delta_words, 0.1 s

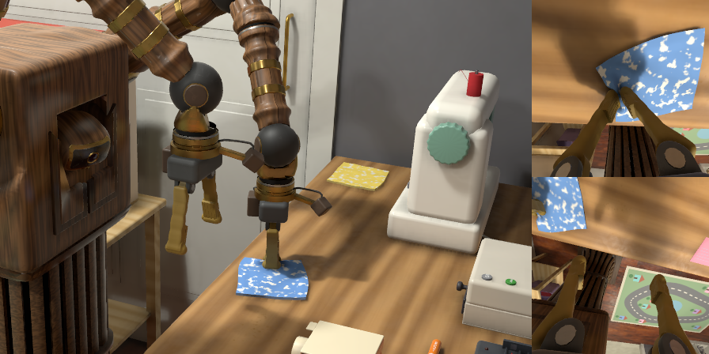R -83 482 1026, 0 100 0, -37 0 -93, 100. L 36 621 1211, 0 100 0, -6 0 -100, 3. Camera 636, 1 36 93, 100 -4 0

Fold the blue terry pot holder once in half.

R right 0 L up 5 near 3 tipaway 0 close 3
